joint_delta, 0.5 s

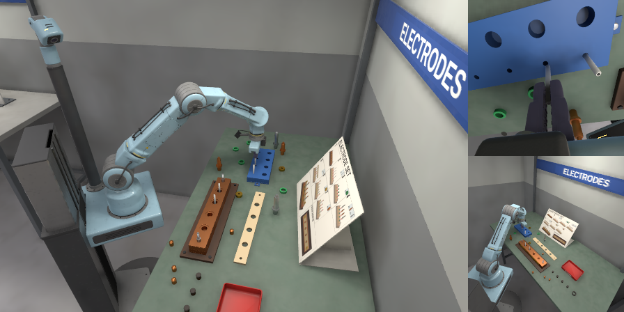R joints 9 44 15 81 -31 66 26, 655 -6 952, 0 0 -100, -58 -82 0, 5. Torso joints 514. Base. Camera 129 -1042 1734, 31 77 -56, 92 -38 -1

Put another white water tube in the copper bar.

R615346528651522504419495 B500500500
